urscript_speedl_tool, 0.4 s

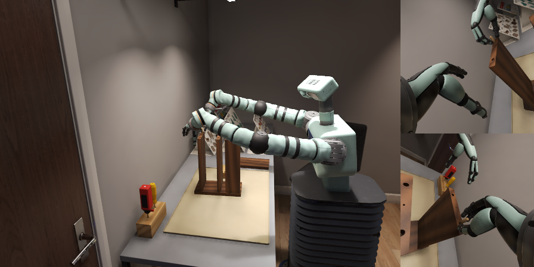R -4 471 1540, -8 100 -4, -84 -9 -54, 17, tips 13 25 105, 20 54 105, 5 54 105. L -69 470 1379, -14 96 24, 48 27 -83, 81, tips 13 10 103, 18 -89 104, 4 -90 105. Base. Camera 821, -1 31 95, 100 4 0

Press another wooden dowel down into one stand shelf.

speedl(in_tool([-0.003, -0.009, -0.054, 0.01, 0.00, 0.05]), a=5) # right
rq_move(202) # right
set_thumb([0.000, 0.000, 0.000]) # right
set_index([0.000, 0.000, 0.000]) # right
set_middle([0.000, 0.000, 0.000]) # right
speedl(in_tool([0.000, 0.000, 0.000, 0.00, 0.00, 0.00]), a=5) # left
rq_move(1) # left
set_thumb([0.000, 0.000, 0.000]) # left
set_index([0.000, 0.000, 0.000]) # left
set_middle([0.000, 0.000, 0.000]) # left
set_base([0.000, 0.000, 0.000])
